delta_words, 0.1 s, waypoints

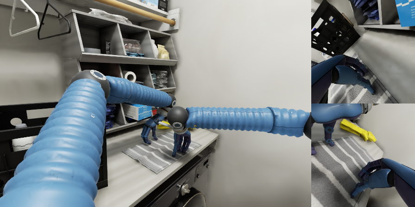R 125 414 692, -9 100 3, 58 3 81, 45, tips 15 11 144, 23 71 142, 6 72 142, -11 72 137. L -2 413 810, 3 100 2, 80 -4 60, 45, tips 15 -12 144, 23 -71 142, 6 -71 142, -10 -72 137. Camera 432, 1 24 97, 100 -5 0

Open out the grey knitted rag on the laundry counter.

R left 1 down 4 near 1 tipaway 0 close 1t499501500i500499500m500499500r500499501 L down 2 tipaway 0 close 1t500500500i501500500m500500500r500500500
